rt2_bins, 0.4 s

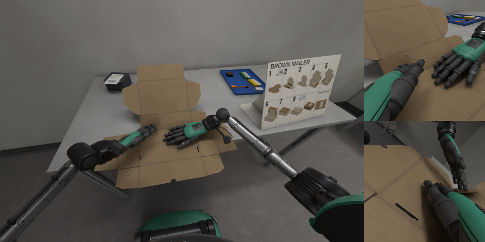R 444 -79 757, -1 31 -95, -8 95 31, 30, tips 56 104 74, 27 143 97, 5 154 101, -18 145 97, -40 123 85. L 403 77 820, -6 -53 -85, -96 25 -8, 29, tips 55 -104 74, 27 -141 100, 9 -155 99, -18 -145 97, -40 -123 85. Base. Head -8 40. Camera 146 -12 1271, 65 -10 -75, -13 -99 2

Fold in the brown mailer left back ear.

0 128 128 128 128 128 128 216 128 128 128 128 129 127 128 128 128 128 129 127 128 128 128 129 127 128 128 127 129 180 128 128 128 128 128 128 124 130 131 128 128 128 128 128 128 128 128 128 128 128
